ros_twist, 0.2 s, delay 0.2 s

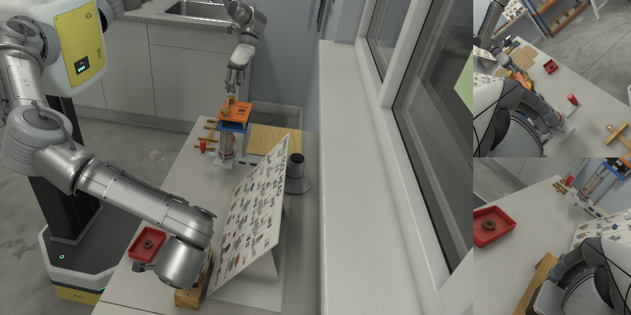R 618 -499 81, 0 0 -100, -3 100 0, 37, tips 14 24 134, 26 76 135, 7 77 135, -11 43 69. L 582 176 264, -1 1 -100, 17 99 0, 51, tips 13 -17 134, 26 -85 135, 7 -84 135, -11 -44 72. Base. Camera 779 -954 816, -12 78 -61, 98 19 5

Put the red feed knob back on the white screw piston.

right_twist: {linear: {x: 0.000, y: 0.000, z: 0.000}, angular: {x: 0.00, y: 0.00, z: 0.00}}
right_gripper: {position: 0.022}
right_thumb: {thumb_x: -0.005, thumb_y: -0.004, thumb_z: -0.005}
right_index: {index_x: 0.000, index_y: 0.000, index_z: 0.000}
right_middle: {middle_x: 0.000, middle_y: 0.000, middle_z: 0.000}
right_ring: {ring_x: 0.000, ring_y: 0.000, ring_z: -0.009}
left_twist: {linear: {x: -0.002, y: 0.018, z: -0.133}, angular: {x: -0.01, y: -0.01, z: 0.73}}
left_gripper: {position: 0.052}
left_thumb: {thumb_x: 0.000, thumb_y: 0.000, thumb_z: 0.000}
left_index: {index_x: 0.000, index_y: 0.000, index_z: 0.000}
left_middle: {middle_x: 0.000, middle_y: 0.000, middle_z: 0.000}
left_ring: {ring_x: 0.000, ring_y: 0.000, ring_z: 0.000}
cmd_vel: {linear: {x: 0.000, y: 0.000}, angular: {z: 0.00}}
